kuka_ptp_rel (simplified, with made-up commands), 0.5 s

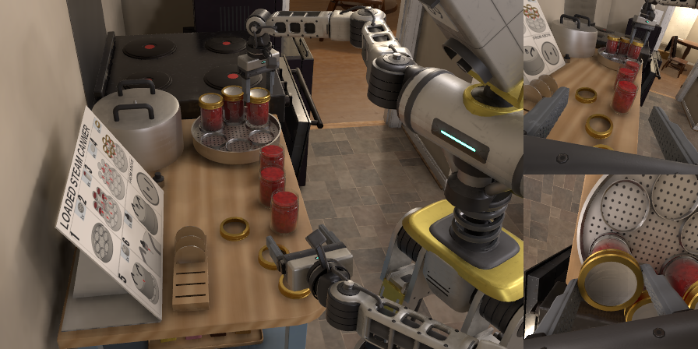R joints 91 126 -97 74 -90 83 -145, 50 -716 134, 0 -2 -100, 100 6 0, 69. L joints 63 27 -87 98 -34 33 -86, 348 -126 179, -25 -95 -17, -97 26 0, 94. Torso joints 486. Base. Camera 840 491 891, -45 -67 -59, -83 55 1

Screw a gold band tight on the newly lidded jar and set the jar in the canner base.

R: PTP_REL {A1 0.36, A2 -0.12, A3 -1.38, A4 -0.11, A5 0.09, A6 -1.09, A7 0.04}
R: GRIP(58.4)
